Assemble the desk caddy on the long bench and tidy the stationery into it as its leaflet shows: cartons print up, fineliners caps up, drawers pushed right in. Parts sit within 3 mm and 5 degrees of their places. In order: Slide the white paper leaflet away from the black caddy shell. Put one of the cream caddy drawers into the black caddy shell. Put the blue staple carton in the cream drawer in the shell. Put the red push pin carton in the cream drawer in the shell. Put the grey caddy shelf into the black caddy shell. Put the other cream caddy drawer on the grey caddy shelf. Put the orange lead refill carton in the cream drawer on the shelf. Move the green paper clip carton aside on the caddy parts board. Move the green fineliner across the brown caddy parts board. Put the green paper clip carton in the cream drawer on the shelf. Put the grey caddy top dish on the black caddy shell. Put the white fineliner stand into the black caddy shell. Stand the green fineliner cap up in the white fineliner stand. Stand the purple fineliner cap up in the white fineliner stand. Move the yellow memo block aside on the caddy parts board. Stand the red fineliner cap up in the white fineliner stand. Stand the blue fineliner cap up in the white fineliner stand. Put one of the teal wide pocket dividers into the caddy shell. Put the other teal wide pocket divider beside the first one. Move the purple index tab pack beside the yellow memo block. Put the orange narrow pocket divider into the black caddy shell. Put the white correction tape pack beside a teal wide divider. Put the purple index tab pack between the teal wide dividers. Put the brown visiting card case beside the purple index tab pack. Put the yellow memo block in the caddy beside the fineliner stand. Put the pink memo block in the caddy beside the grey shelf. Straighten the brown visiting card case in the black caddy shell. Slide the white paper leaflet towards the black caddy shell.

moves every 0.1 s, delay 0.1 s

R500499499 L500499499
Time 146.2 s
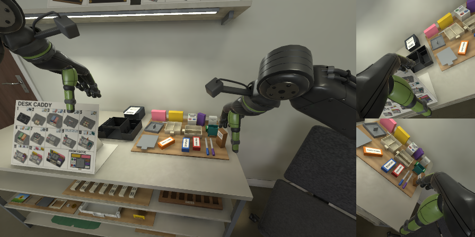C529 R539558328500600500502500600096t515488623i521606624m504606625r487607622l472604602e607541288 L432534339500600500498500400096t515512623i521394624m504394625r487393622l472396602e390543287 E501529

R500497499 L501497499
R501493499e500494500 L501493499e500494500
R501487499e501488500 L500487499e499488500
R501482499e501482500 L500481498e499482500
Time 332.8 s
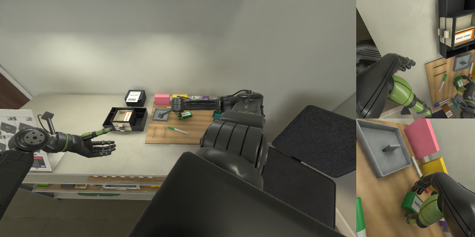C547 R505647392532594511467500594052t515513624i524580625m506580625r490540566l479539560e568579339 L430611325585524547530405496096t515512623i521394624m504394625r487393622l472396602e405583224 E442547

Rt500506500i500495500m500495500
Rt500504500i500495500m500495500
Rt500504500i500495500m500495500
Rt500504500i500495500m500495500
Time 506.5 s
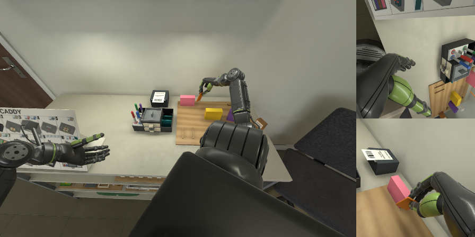C547 R536618413469595505442477578000t515540624i525553625m506554625r490542556l478542551e566604322 L426610318584520551528404492096t515512623i521394624m504394625r487393622l472396602e401586215 E442547

R436490488503479501500
R435489489503478500500
R436491489503478497500
R436492488504479494500
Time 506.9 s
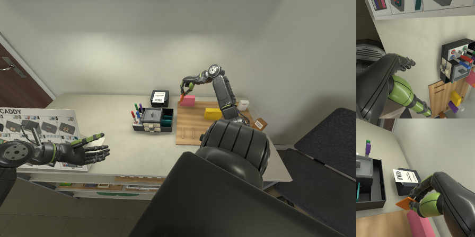C547 R507614408469595498420475555000t515540624i525553625m506554625r490542556l478542551e560603329 L426610318584520551528404492096t515512623i521394624m504394625r487393622l472396602e401586215 E442547

R435493486505479491500
R435493484505479489500
R436493484505479488500
R446501488504482490500
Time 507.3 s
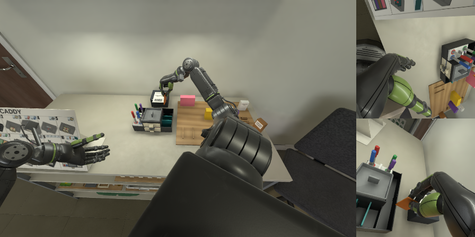C547 R479612402485599497404487525000t515540624i525553625m506554625r490542556l478542551e550595340 L426610318584520551528404492096t515512623i521394624m504394625r487393622l472396602e401586215 E442547

R459511492502487493500
R477520495499492497500
R493522497497497499500
R500514498
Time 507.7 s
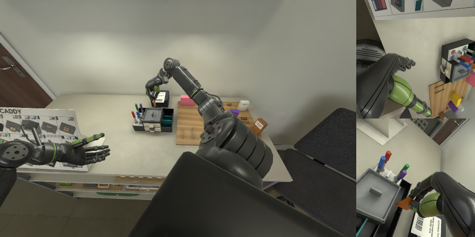C547 R465620399496600495400496508000t515540624i525553625m506554625r490542556l478542551e536592346 L426610318584520551528404492096t515512623i521394624m504394625r487393622l472396602e402586215 E442547

hold
hold
Rt504521491i496488495r500501499
hold
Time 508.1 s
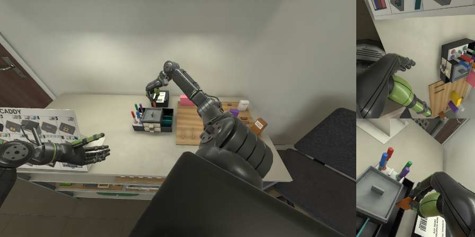C547 R465621399495600495400496508000t515540624i525553625m506554625r490542556l478542551e535593345 L426610318584520551528404492096t515512623i521394624m504394625r487393622l472396602e402586215 E442547

R501500496501500501500
R502502493501501502500
hold
R501499497
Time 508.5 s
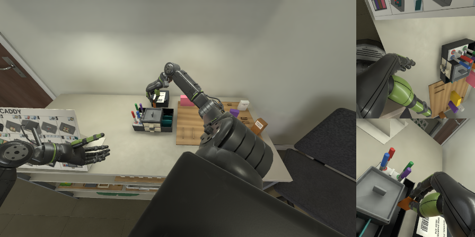C547 R465622398494600496401494509000t515540624i524553626m506554625r490543556l478542551e537594344 L426610318584520551528404492096t515512623i521394624m504394625r487393622l472396602e402586215 E442547

R500501499
R500504499
R500503499
hold
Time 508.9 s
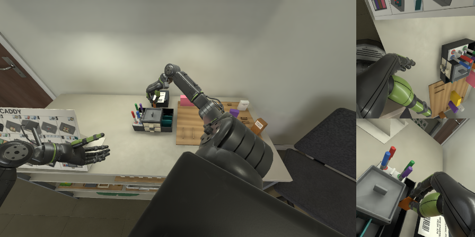C547 R465623398494600496401494509000t515540624i524553626m506554625r490543556l478542551e537594344 L426610318584520551528404492096t515512623i521394624m504394625r487393622l472396602e402586215 E442547

hold
hold
R501498498500499500500
R502498497500498500500
hold
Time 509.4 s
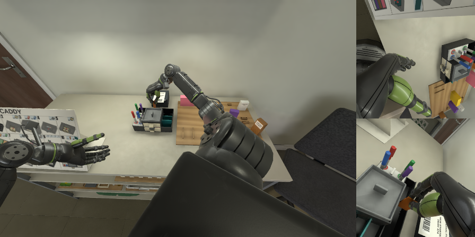C547 R465623398494600496400494508000t515540624i524553626m506554625r490543556l478542551e537595344 L426610318584520551528404492096t515512623i521394624m504394625r487393622l472396602e402586215 E442547

hold
hold
R501499498499499500500
R501500498
R500500498499499500500
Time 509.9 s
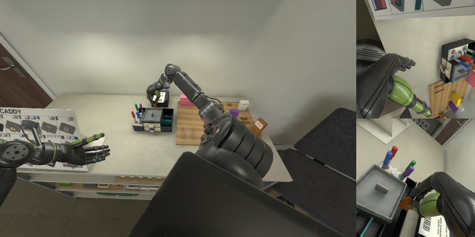C547 R466623398494600495400494506000t515540624i524554626m506554625r490543556l478542551e537594344 L426610318584520551528404492096t515512623i521394624m504394625r487393622l472396602e402586215 E442547

R500500498
R500500498
R500502498
R500503498501500500500
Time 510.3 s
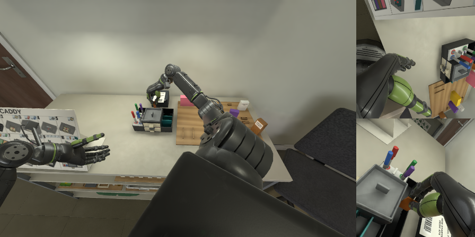C547 R465624397494600494400494505000t515540624i524554626m506554625r490543556l478542551e536594344 L426610318584520551528404492096t515512623i521394624m504394625r487393622l472396602e402586215 E442547

R500504498502500500500
hold
hold
hold
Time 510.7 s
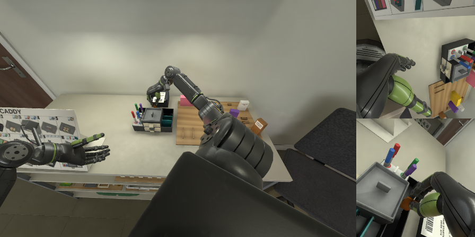C547 R465626397494600496400494505000t515540624i524554626m506554625r490543556l478542551e537595343 L426610318584520551528404492096t515512623i521394624m504394625r487393622l472396602e402586215 E442547

R500505498502500500500
R501512497503500500500
R501515497
R500514498
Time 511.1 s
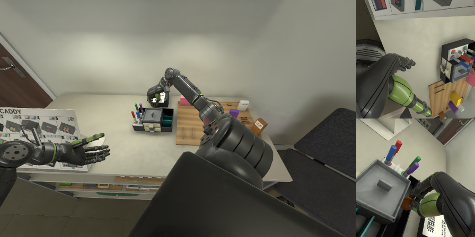C547 R465629397494600498400494505000t515540624i524554626m506554625r490543556l478542551e538597342 L426610318584520551528404492096t515512623i521394624m504394625r487393622l472396602e402586215 E442547

R500514498
R501513498
R501508498
Rt502521491m500491495
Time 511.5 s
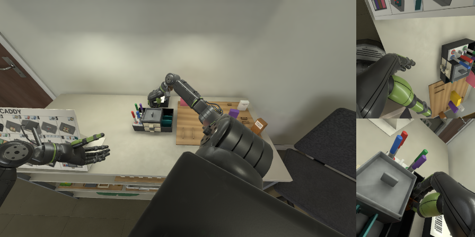C547 R465636397494600498400494505000t515540624i524554626m506554625r490543556l478542551e537599341 L426610318584520551528404492096t515512623i521394624m504394625r487393622l472396602e402586215 E442547

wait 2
Rt501511497i499494498m500495498
Rt501500500i500499500m499500500
Rt500498500i500502500m499502500
Rt500496500i500504500m500504500
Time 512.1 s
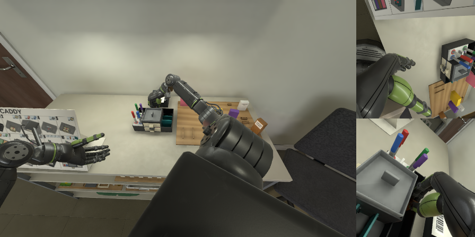C547 R465636397494600498400494505001t515539625i524554626m506554625r490543556l478542551e537599341 L426610319584520551528404492096t515512623i521394624m504394625r487393622l472396602e402586215 E442547

Rt500496500i500505500m500505500
Rt500497500m500503500
Rm500502500r500499502l500500502
Rr500498506l501498505
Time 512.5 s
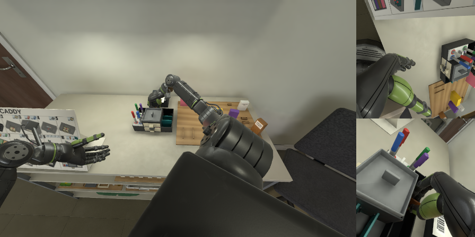C547 R465637397494600498400494505010t515535625i524559626m506559625r490543556l478542551e537599341 L426610318584520551528404492096t515512623i521394624m504394625r487393622l472396602e402586215 E442547

R501493498r500499505l500499503
R501484498t500499500r500499503l501498505
R501478499i500500499r500498503l500499504
R500475500r500498503
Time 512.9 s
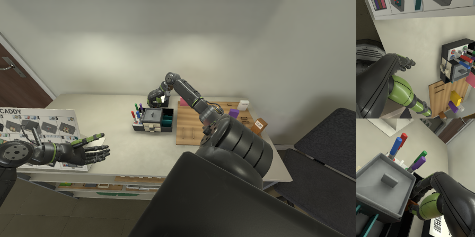C547 R466633397494600498400494505011t515534625i524559626m506560625r490541561l479540556e538598341 L426610318584520551528404492096t515512623i521394624m504394625r487393622l472396602e402586215 E442547

R500479500r500499503
Rl501500501
hold
Rr500501501
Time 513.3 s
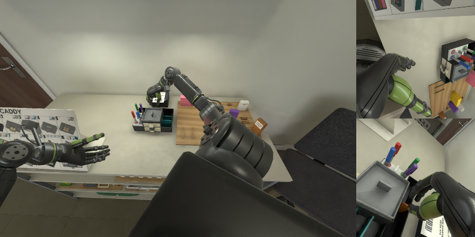C547 R466627397494600498400494505011t515534625i524559625m506560625r490539565l479539559e538596343 L426610318584520551528404492096t515512623i521394624m504394625r487393622l472396602e402586215 E442547

R500498498r500501501
R509498499500503502500t500488500i500512500m500512500r500501501
R526498501498508505500t500485500i500516500m500516500
R544499504497512508500
R558500506496516510500
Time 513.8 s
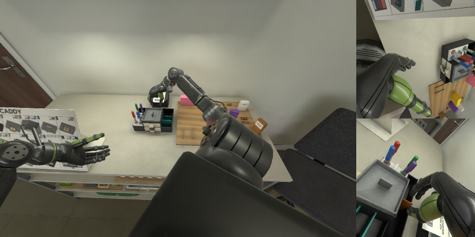C547 R471626398490599497401491511029t515525625i524569625m506569625r490540566l479539559e544597341 L426610318584520551528404492096t515512623i521394624m504394625r487393622l472396602e402586215 E442547

R564499507495518510500
R565497506495518510500t500499500
R563496505496518509500
R560496504497518507500
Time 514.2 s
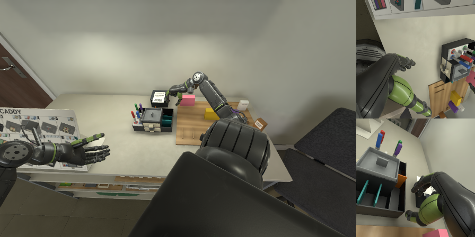C547 R497626401474596496410477537042t515519625i524575625m506575625r490540566l479539559e560601329 L426609318584520551528404492096t515512623i521394624m504394625r487393622l472396602e401586215 E442547

R560497504497518505500
R560498504498518502500
R561499505498518500500
R562501507498518499500
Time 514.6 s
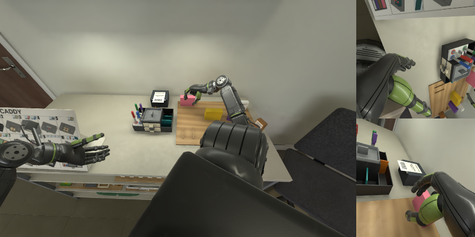C547 R523625403465594501426472561042t515518625i524575625m506575625r490540566l479539559e569605319 L426610318584520551528404492096t515512623i521394624m504394625r487393622l472396602e401586215 E442547

R561500508498518499500
R559499507497518499500
R558498506497518498500
R559499507497519497500
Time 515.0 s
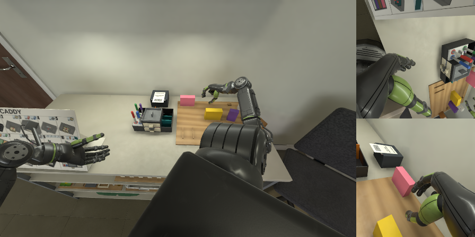C547 R550625407467594507445474580042t515518625i524575625m506575625r490540566l479539559e575603314 L426610319584520551528404492096t515512623i521394624m504394625r487393622l472396602e401586215 E442547

R559500507496519495500
R559500507495518493500
R558500507495518490500
R557500506494519489500
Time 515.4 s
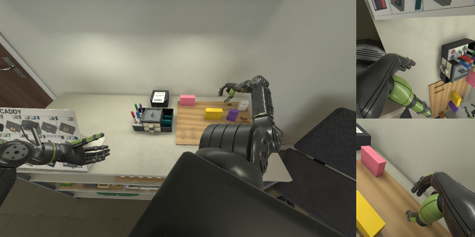C547 R577624411475596510468482593042t515518625i524575625m506575625r490540566l479539559e580598313 L426610319584520551528404492096t515512623i521394624m504394625r487393622l472396602e401586215 E442547

R555500505493518489500
R550500503493516489500
R542501502494513491500
R532501501496510493500
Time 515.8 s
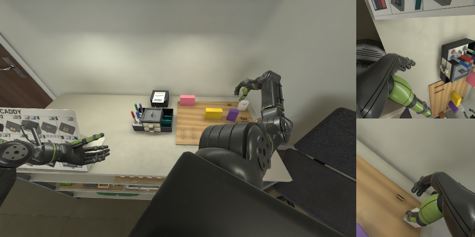C547 R602625413493600505493495600042t515518625i524575625m506575625r490540566l479539559e584588317 L426610318584520551528404492096t515512623i521394624m504394625r487393622l472396602e401586215 E442547

R521501501497507495500
R508500500
R501499499500501499500
hold
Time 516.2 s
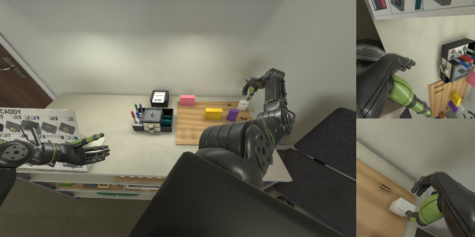C547 R612625414499600500503500600042t515518625i524575625m506576625r490540566l479539559e584584320 L426610318584520551528404492096t515512623i521394624m504394625r487393622l472396602e401586215 E442547

hold
hold
hold
R499500499
hold
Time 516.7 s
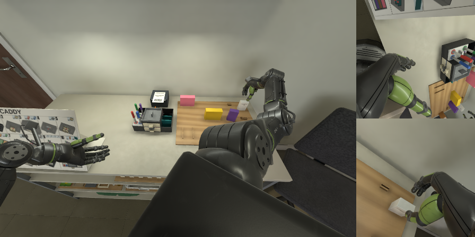C547 R611626414500600500503500600042t515518625i524575625m506575625r490540566l479539559e584584320 L426610318584520551528404492096t515512623i521394624m504394625r487393622l472396602e401586215 E442547

R500499499
hold
hold
R502501496
R503504494500501499500
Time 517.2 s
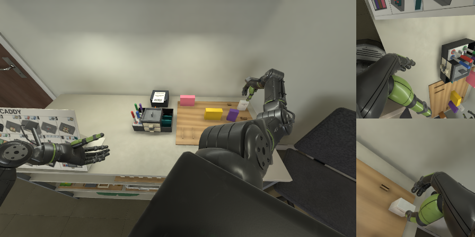C547 R612626414500600500503500600042t515518625i524575625m506576625r490540566l479539559e584584320 L426610318584520551528404492096t515512623i521394624m504394625r487393622l472396602e401586215 E442547

R503510495
R501516497
R500518498
R500514499
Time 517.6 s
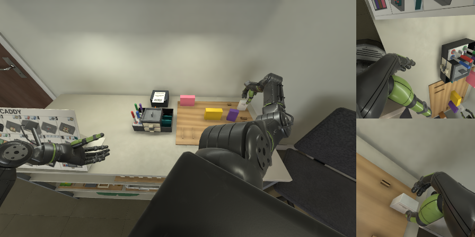C547 R613632413501600500504500600042t515518625i524575625m506575625r490540566l479539559e584586319 L426610318584520551528404492096t515512623i521394624m504394625r487393622l472396602e401586215 E442547

R500507499
hold
hold
hold
hold
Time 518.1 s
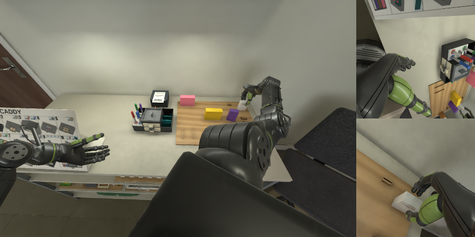C547 R613635413501600500504500600042t515518625i524575625m506575625r490540566l479539559e583587320 L426610318584520551528404492096t515512623i521394624m504394625r487393622l472396602e401586215 E442547

hold
Rt500506500i500496500m500495500
hold
Ri500496500m500495500
Rt500505500i500496500m500495500
Rt500504500i500496500m500495500
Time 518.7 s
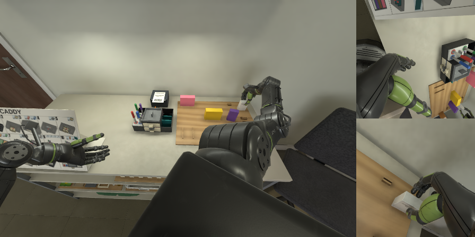C547 R613635413501600500504500600032t515524625i524572625m506571625r490540566l479539559e583587320 L426610318584520551528404492096t515512623i521394624m504394625r487393622l472396602e401586215 E442547

Rt500504500i500496500m500495500
Rt500505500i500496500m500495500
Rt500505500i500496500m500495500
Rt500500499i500496501m501500500
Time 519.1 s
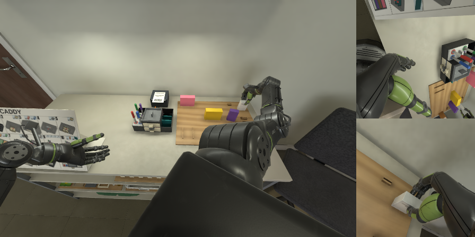C547 R613635413501600500504500600024t515528625i524567625m506566626r490540566l479539559e583587320 L426610318584520551528404492096t515512623i521394624m504394625r487393622l472396602e401586215 E442547

Rt500503499i500501500m500498499
Rt500510497i499498499m500496498r500500499l500500499
Rt501517496i499495498m499492497r500500497l500500497
R499493498t501519495i499492498m500491497
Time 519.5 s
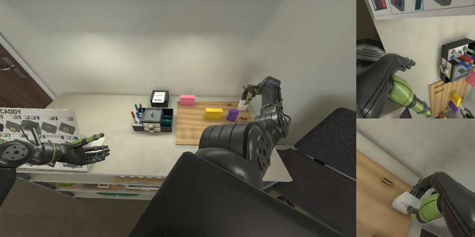C547 R613635413501600500504500600022t515528624i524566625m506565626r490540566l479539559e583587320 L426610318584520551528404492096t515512623i521394624m504394625r487393622l472396602e401586215 E442547

R499484498m500490496r500500497
R500475499r500500497l501501498
R500471499t501516495l501501498
R500476499r500500497l501501498
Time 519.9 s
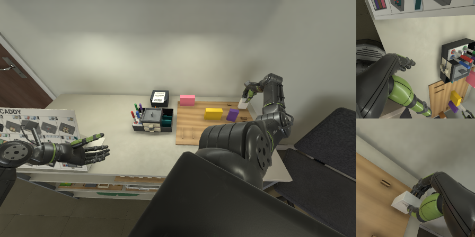C547 R613629413501600500504500600020t515530624i524565625m507565626r490540562l479540556e584586319 L426610318584520551528404492096t515512623i521394624m504394625r487393622l472396602e401586215 E442547

R500488499r500500497l500500498
R500496499
Rr499501498l500500498
hold
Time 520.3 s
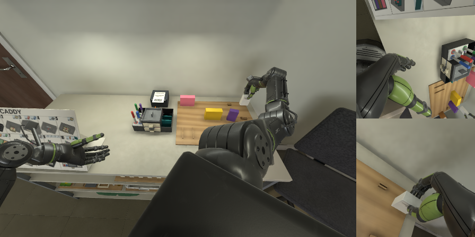C547 R613623413501600500504500600020t515530624i524565625m507565625r491540559l479540553e585584320 L426610318584520551528404492096t515512623i521394624m504394625r487393622l472396602e401586215 E442547

R493493495502500499500
R479484489505500498500r500501499l500501499
R467478483508500496500
R458476480510500495500
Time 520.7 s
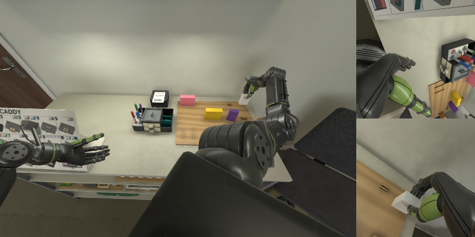C547 R609620411502600504504496600020t515530624i524565625m507565625r490541557l479541552e586587314 L426610318584520551528404492096t515512623i521394624m504394625r487393622l472396602e401586215 E442547

R450477478511500496500r500501499
R444479478513499496500
R440481479513499497500
R438484482510500499500
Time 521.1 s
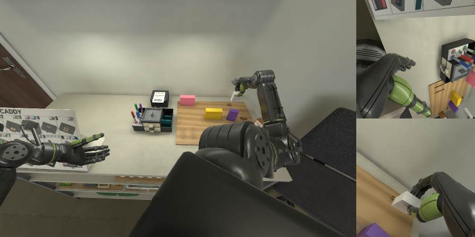C547 R588610403510597521503478598020t515530624i524565625m507565625r490542556l478541551e586598300 L426610319584520551528404492096t515512623i521394624m504394625r487393622l472396602e401586215 E442547

R437487485508499501500
R439493488505499503500e488512504
R439497491502499504500
R439499496501499505500
